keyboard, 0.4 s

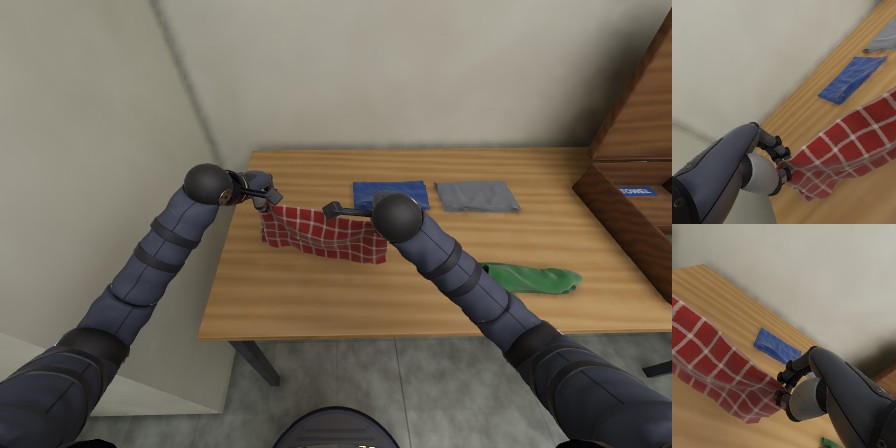R 98 485 401, 3 99 14, 15 -14 98, 0, tips 16 40 122, 23 53 124, 6 52 124, -10 43 56, -22 42 51. L -166 484 461, 3 99 13, -22 13 -97, 0, tips 15 -42 123, 23 -54 125, 6 -54 123, -11 -43 56, -22 -42 51. Base. Head 0 50. Camera 681, 0 77 64, 100 0 0

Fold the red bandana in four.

R> d34 f1 w1 e7 L> d42 f1 w31 e7
